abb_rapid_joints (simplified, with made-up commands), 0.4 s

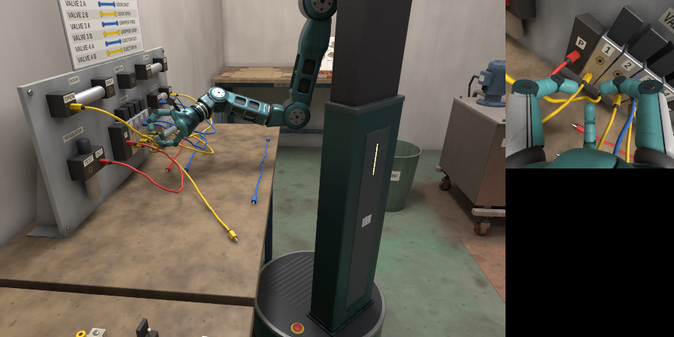R joints -54 4 105 57 -59 53, 312 475 934, 46 79 -40, 85 -52 -5, 36, tips 0 -28 136, 21 12 137, -24 14 137. Torso joints 675. Base. Camera -690 864 1290, 71 -56 -42, -62 -78 -2
MoveAbsJ [-53.8,3.7,105.3,56.6,-58.9,52.7], v10, fine, tool0;
g_MoveTo 36.4;
Set_thumb [0.0,-27.5,136.2];
Set_index [20.9,12.1,136.7];
Set_middle [-24.1,13.9,137.1];
Set_torso [675.0];
Set_base [0.0,0.0,0.0];

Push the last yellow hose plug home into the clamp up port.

MoveAbsJ [-52.2,-0.1,114.1,58.2,-72.5,45.7], v150, fine, tool0;
g_MoveTo 32.2;
Set_thumb [0.0,-24.5,136.7];
Set_index [20.5,11.5,136.6];
Set_middle [-21.6,12.4,136.6];
